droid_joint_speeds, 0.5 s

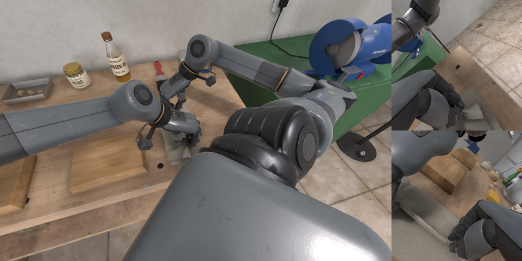R joints -41 62 37 115 -79 71 126, 348 -387 28, -1 0 -100, 70 72 0, 0, tips 14 39 123, 24 52 125, 6 55 125, -13 53 122. L joints 110 4 -101 83 -27 39 109, 236 -286 29, -1 0 -100, 70 71 -1, 0, tips 15 -45 121, 24 -54 124, 6 -57 124, -13 -54 122. Torso joints 599. Camera 86 -64 464, 28 -52 -81, -88 -48 0

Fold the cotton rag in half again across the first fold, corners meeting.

[-0.02, -0.02, 0.02, 0.00, 0.01, 0.01, -0.03, 0.53, -0.002, -0.060, 0.007, 0.005, 0.049, 0.001, 0.000, 0.036, -0.001, -0.002, 0.027, -0.003, -0.01, -0.02, 0.01, -0.02, 0.01, 0.00, 0.00, 0.53, -0.002, 0.057, 0.007, 0.005, -0.042, 0.003, 0.000, -0.030, 0.001, -0.002, -0.031, -0.002, 0.000]
